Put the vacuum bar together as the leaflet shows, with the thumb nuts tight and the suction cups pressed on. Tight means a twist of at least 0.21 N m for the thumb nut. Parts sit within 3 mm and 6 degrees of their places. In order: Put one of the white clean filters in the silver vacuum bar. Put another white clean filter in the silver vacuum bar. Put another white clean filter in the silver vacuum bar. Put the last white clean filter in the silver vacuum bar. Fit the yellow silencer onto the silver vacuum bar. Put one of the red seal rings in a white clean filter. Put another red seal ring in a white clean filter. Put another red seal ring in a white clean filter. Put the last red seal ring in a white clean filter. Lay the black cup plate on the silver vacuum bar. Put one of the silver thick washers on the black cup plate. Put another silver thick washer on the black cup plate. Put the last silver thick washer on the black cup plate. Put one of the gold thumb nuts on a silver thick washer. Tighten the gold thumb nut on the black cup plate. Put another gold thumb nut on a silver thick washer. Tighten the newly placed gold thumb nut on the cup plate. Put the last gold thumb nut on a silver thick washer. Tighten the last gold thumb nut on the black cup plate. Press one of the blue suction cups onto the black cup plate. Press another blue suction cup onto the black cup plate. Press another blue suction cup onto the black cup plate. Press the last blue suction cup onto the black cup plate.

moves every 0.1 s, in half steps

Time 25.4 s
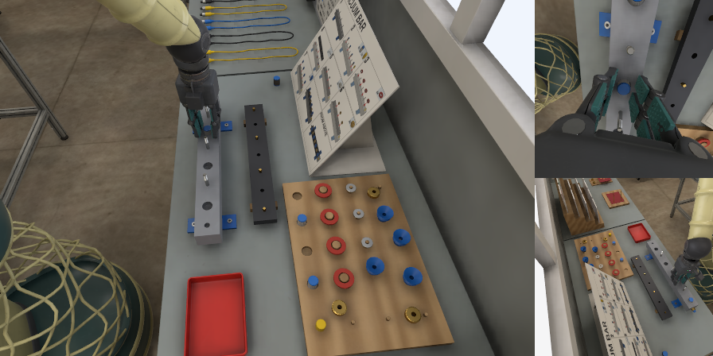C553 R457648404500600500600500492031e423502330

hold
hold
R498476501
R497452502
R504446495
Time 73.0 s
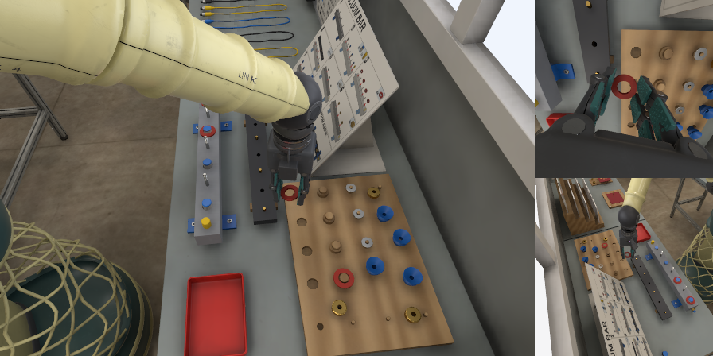C553 R503643354500600500598500482035e438509289

R415474550501494502500e460462520
R412476547500494500500e460464520
R410478546500494500500
R410480546500494503500
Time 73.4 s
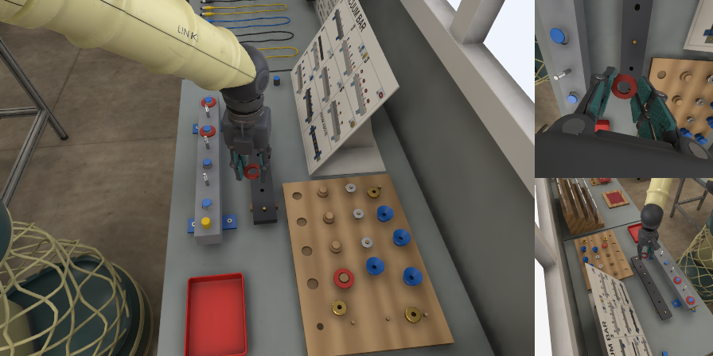C553 R483638365501600500599499486035e429501294

R411482545500494503500
R413488544501494502500
R415504540501494502500
R423520534
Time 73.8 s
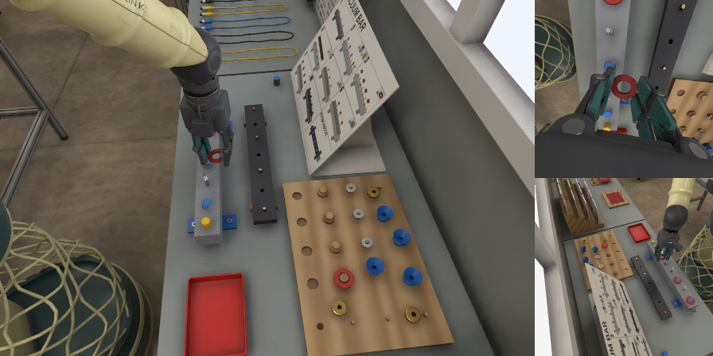C553 R464638374500600500600500491035e420495301

R448534524
R471538515501498502500
R489526506
R498508501500500500500
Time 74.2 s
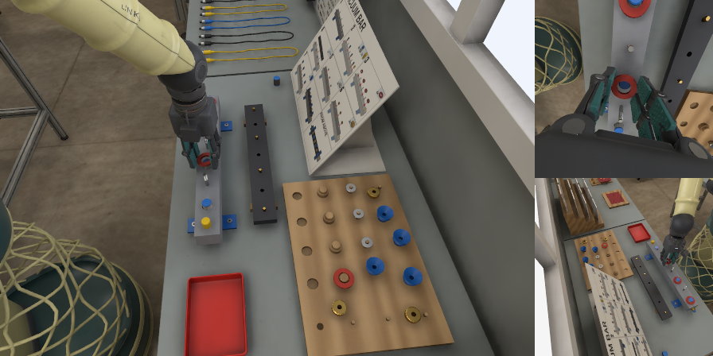C553 R459644377500600500600500492035e420495308

hold
hold
hold
R500502500
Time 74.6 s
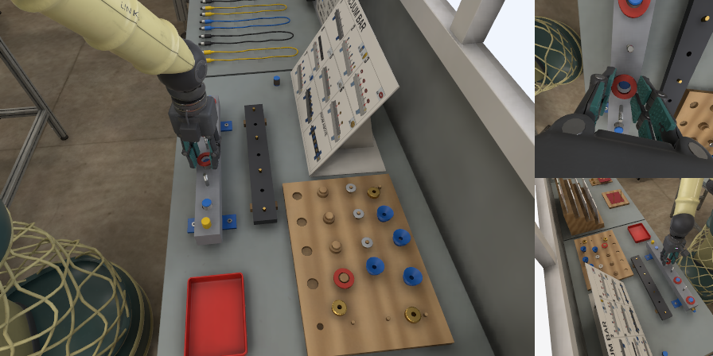C553 R459644377500600500600500492035e420495308

R500504500
R501508502
R501510502
R498510501
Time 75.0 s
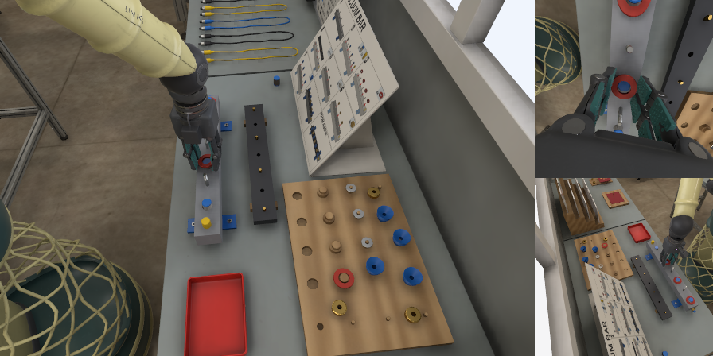C553 R459646377500600500600500492035e421496310

R498510501
R500510500
R501512502
R498512501
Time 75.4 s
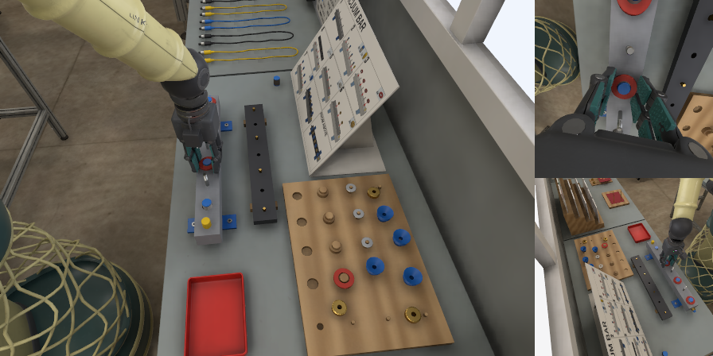C553 R459649377500600500600500492035e422497311

R498510501
hold
hold
R500502500500500500515
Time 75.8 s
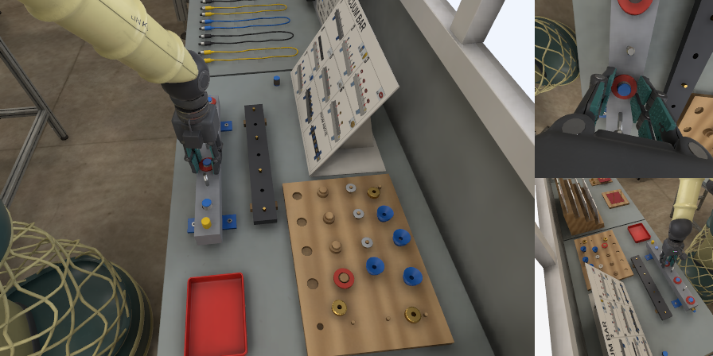C553 R459649377500600500600500492035e422497312

hold
hold
hold
hold
hold
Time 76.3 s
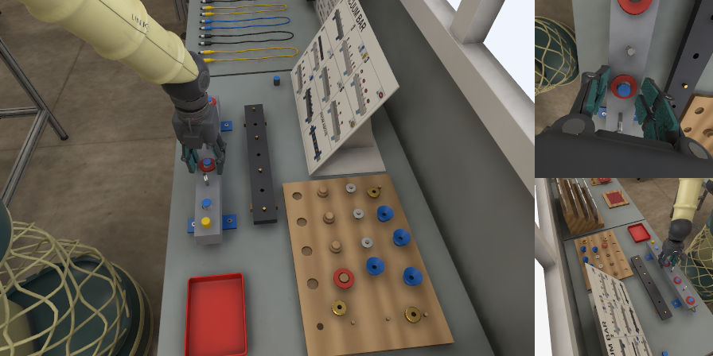C553 R459649377500600500600500492051e422497312

R500476500
R502454499
R514454492
R535468486
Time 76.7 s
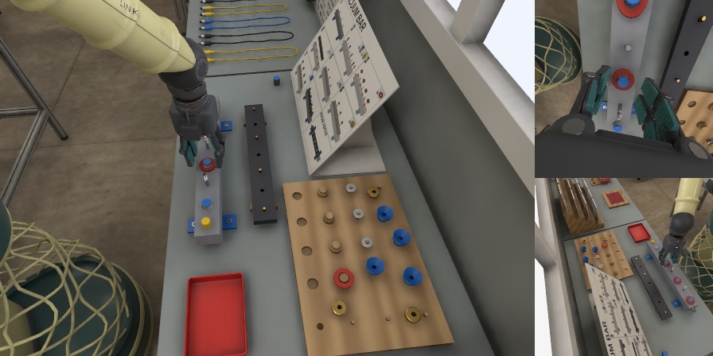C553 R460642376500600500600500492051e420495307

R565486476e527516459
R586496467e541528458
R596504464
R598508463
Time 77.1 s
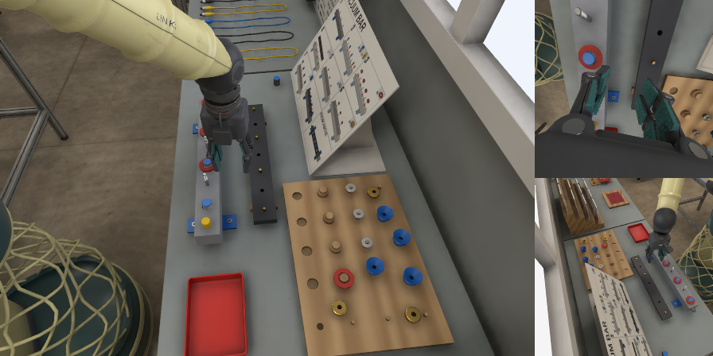C553 R478640370499600500600501492051e427500298

R593510457
R590512449
R585512443
R579512439
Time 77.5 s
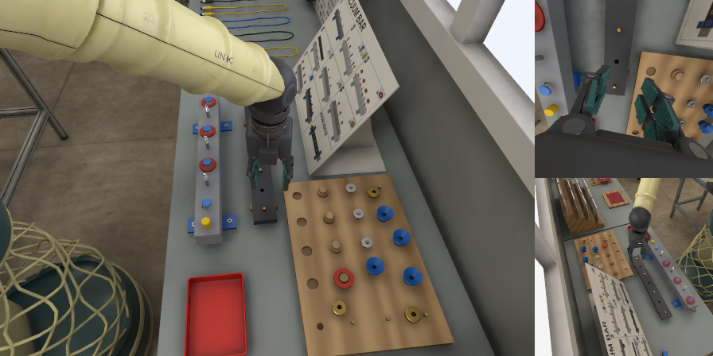C553 R498643359499600500600501492051e436508290

R570510434
R563512424e523528447
R558510418e518526441
R553510414e512524443
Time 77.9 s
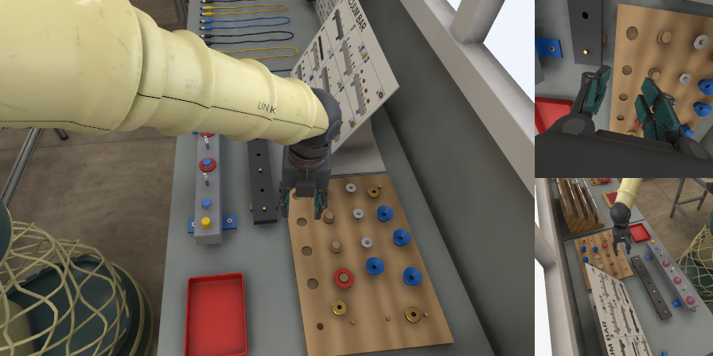C553 R513645342499600500600501492051e442514279

R551512416
R553516414
R551522416
R548526421
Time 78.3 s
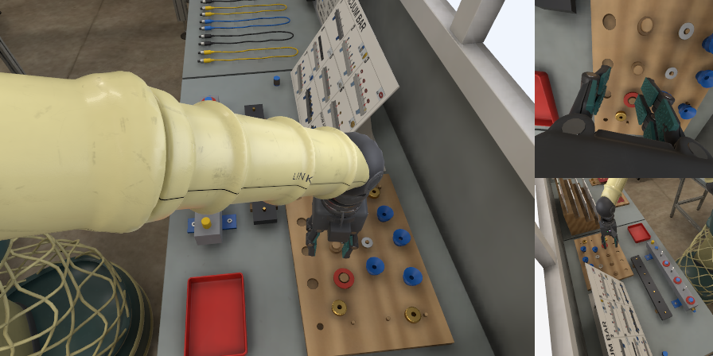C553 R524649323499600501600501492051e445521267

R535530440
R521530461
R509518483
R502504496
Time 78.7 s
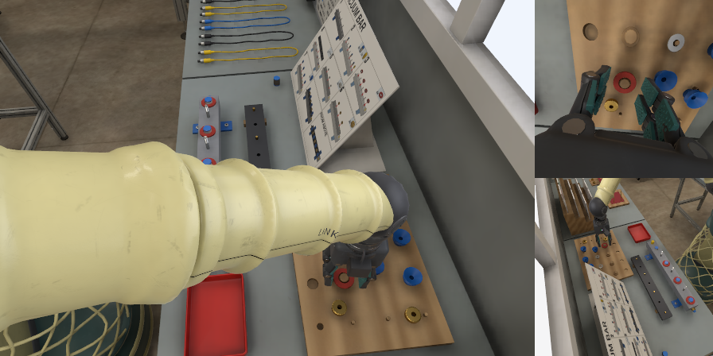C553 R530655313499600500600501492051e447526263

R498498501
hold
hold
hold
hold
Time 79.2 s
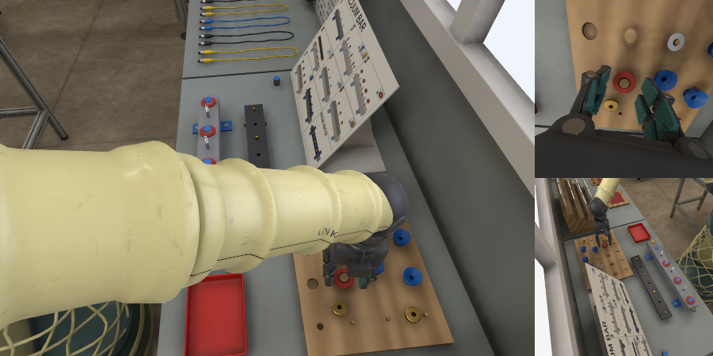C553 R530655313500600500600500492051e447526263

R497498502
hold
R498498501
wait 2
R500510500
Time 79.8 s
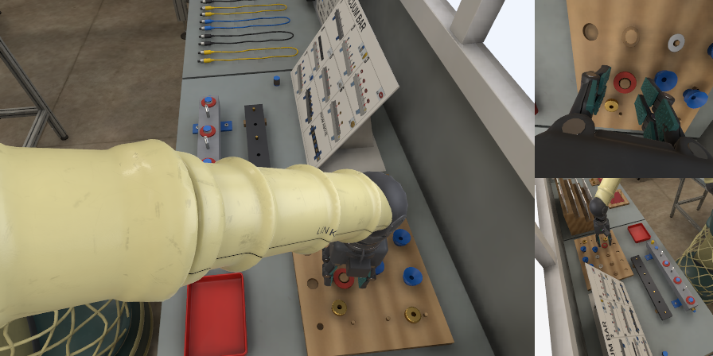C553 R530655313500600500600500492051e447526263

R502522499
R502524499
R500518500e508512497
R498508501
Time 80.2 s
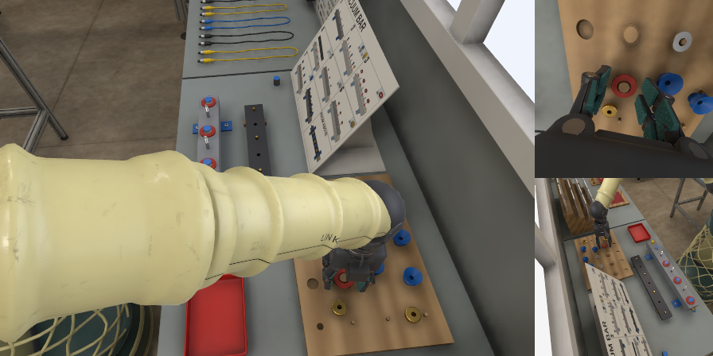C553 R530660313500600500600500491051e449528263

hold
hold
R498498501500500500460
R500498500500500500460
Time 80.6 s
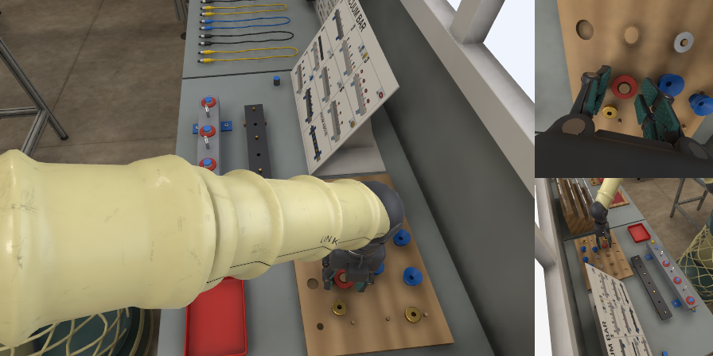C553 R530660313500600500600500492043e449528263

R500498500500500500460
R498500501500500500463
hold
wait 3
R498480501
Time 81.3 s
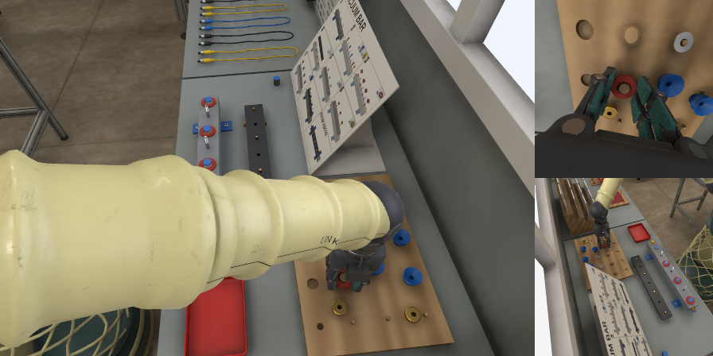C553 R530660313500600500600500491036e449528263

R495460504
R475456514
R451464525
R430468536
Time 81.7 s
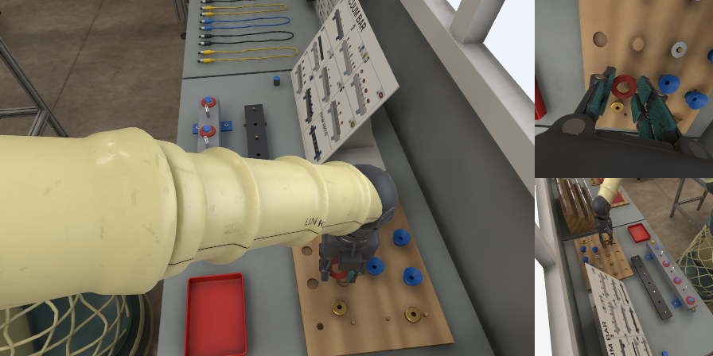C553 R525652316500600500600500491036e444522263

R416466544
R410470546e458450514
R409474549e461454515
R410476551e461456522
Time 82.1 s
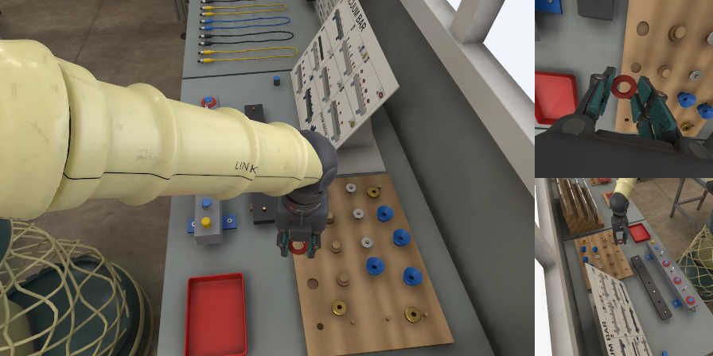C553 R506646326501600500600499492036e435510267

R412478552e461458525
R409478552e460460523
R407478546e458460524
R410482544e459462526
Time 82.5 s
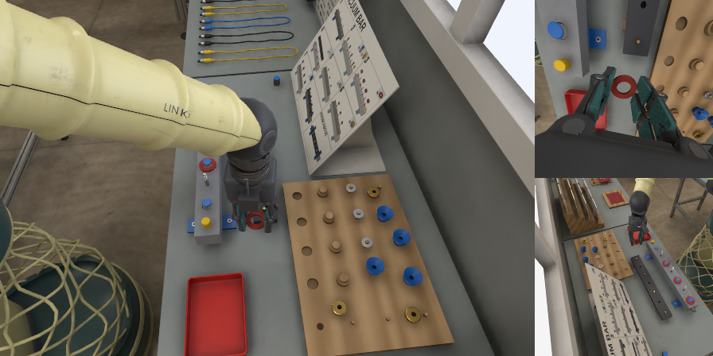C553 R486641337501600500600499492036e425501273

R411486545e463466528
R412496550e468470534
R418504548e474478542
R438518535e489490539
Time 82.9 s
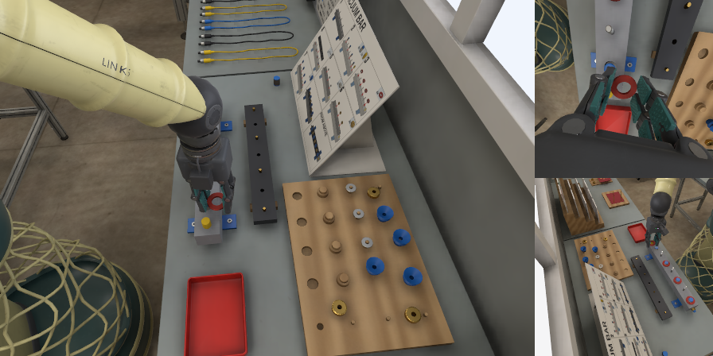C553 R467640347500600500600500491035e418494282

R463528521e504500532
R484522509e509504516
Re504502502
R498500501
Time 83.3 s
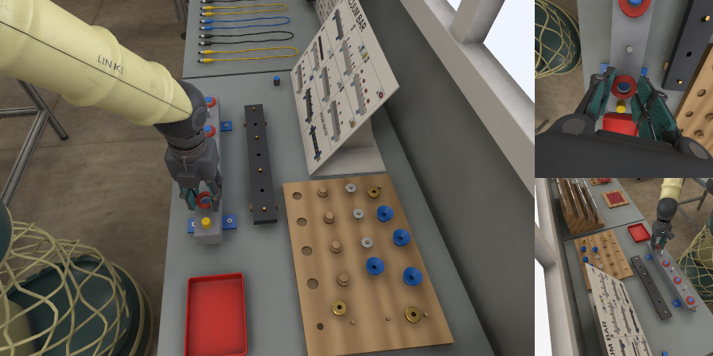C553 R462644349500600500600500491035e418493287

hold
hold
R500500500
hold
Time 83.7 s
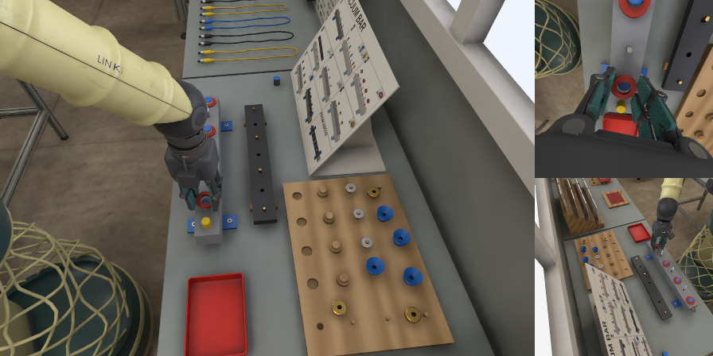C553 R462644350500600500600500492035e418494287

R500500500
hold
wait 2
R500500500
R500502500
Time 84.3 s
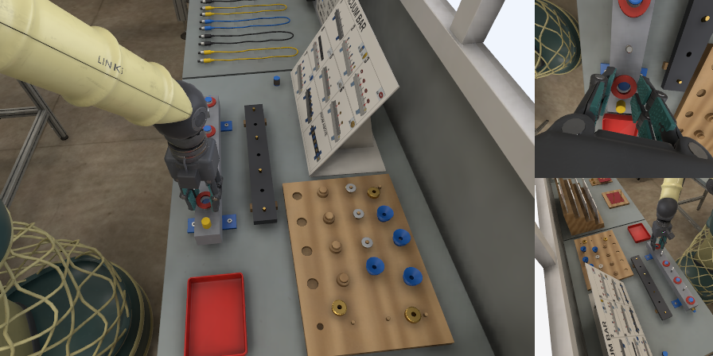C553 R462645349500600500600500492035e418494287

R502504499
R500508500
R500510500
R500510500
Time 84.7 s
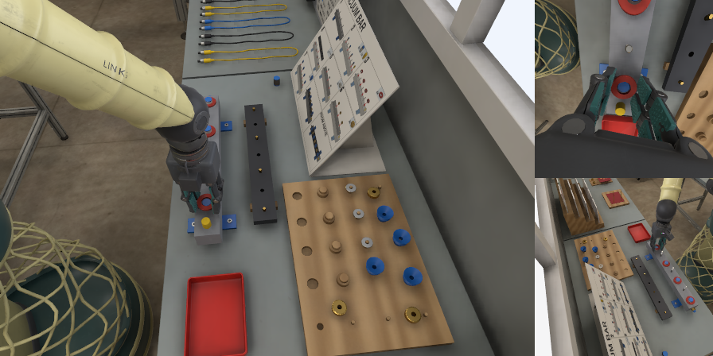C553 R462647349500600500600500492035e419494288

R498510501
R498510501
R500510500
R500510500
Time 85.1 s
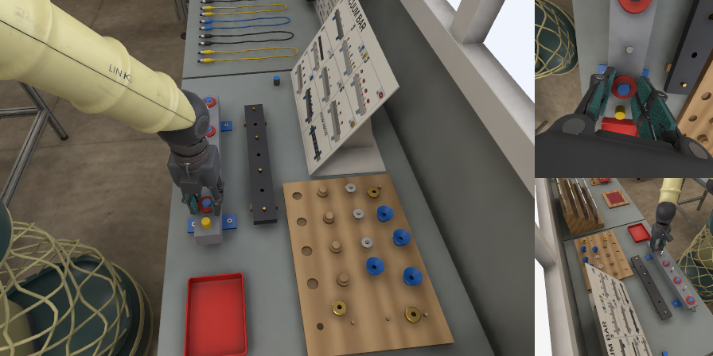C553 R462649349500600500600500492035e421495289

R498508501
hold
hold
R500500500
hold
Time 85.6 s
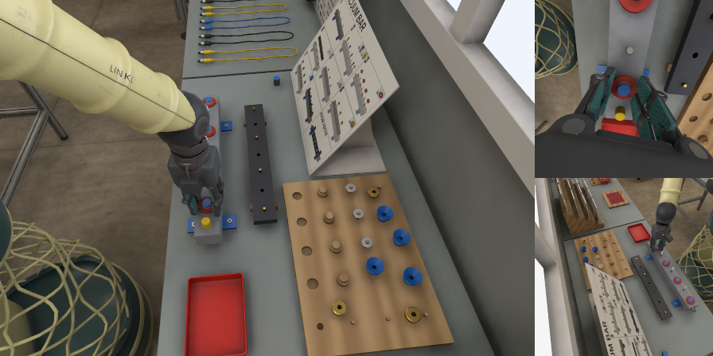C553 R462649349500600500600500492035e421495290

hold
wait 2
R500500500500500500515
hold
hold
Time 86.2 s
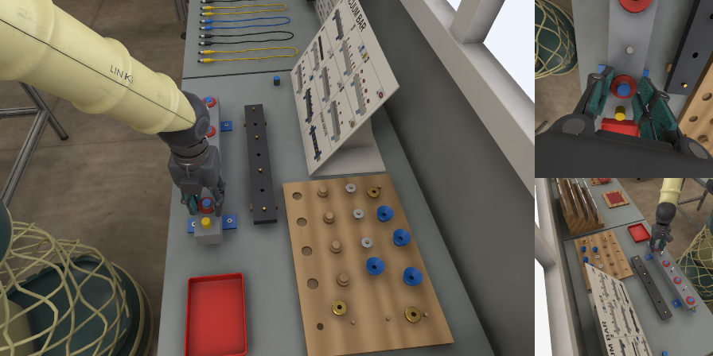C553 R462649349500600500600500491049e421495290

hold
hold
hold
R498474501
R501448504
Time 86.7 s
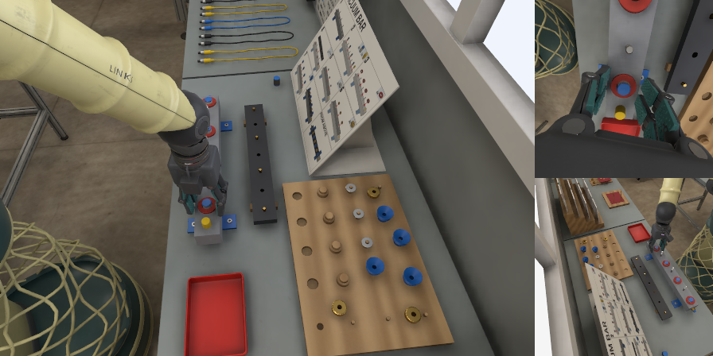C553 R462647349500600500600500491051e420494289

R510434520500498500500
R522440539500496500517
R539468564500492500500
R549494581500490500500
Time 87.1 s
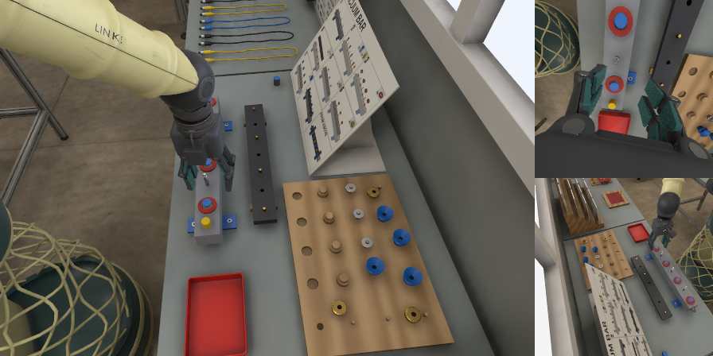C553 R467635358500600500600500495068e418493287

R552512588500490500500
R551524590500490500500
R550534588500490500500
R550542585502490499500e555552566
